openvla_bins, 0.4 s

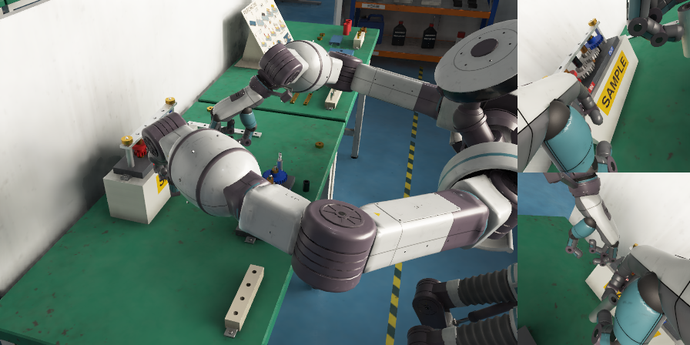R -80 -66 1309, -11 84 53, -98 0 -19, 5, tips 24 38 133, 27 71 135, 9 56 79. L -226 34 1270, -3 80 59, 40 56 -73, 16, tips 24 -33 133, 26 -84 135, 9 -54 93. Base. Camera 877, 0 -84 -55

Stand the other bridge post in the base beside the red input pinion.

159 179 104 128 121 124 0 128 128 128 128 128 128 128 128 128 128 128 128 128 128 128 34 128 128 128 128 128 128 128 128 128 128 128 128
